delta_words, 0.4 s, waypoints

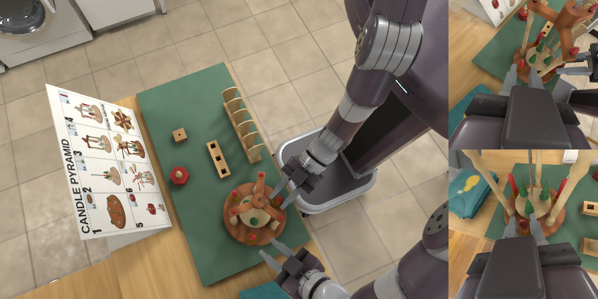R 119 839 164, -57 58 -57, -71 0 71, 29. L 82 775 29, -55 63 54, 70 0 71, 28. Camera 932, -4 94 35, 100 4 0

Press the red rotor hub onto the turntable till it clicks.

R right 6 up 7 away 6 tipaway 0 L right 1 up 10 away 2 cw 1 open 4
